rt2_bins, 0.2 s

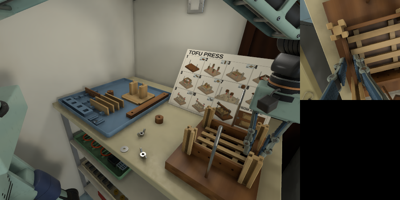R 631 -271 82, -1 0 -100, -36 93 0, 20. Base. Camera 232 -384 382, 45 77 -46, 87 -49 2

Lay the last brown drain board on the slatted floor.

0 123 139 148 128 128 132 213 128 128 128
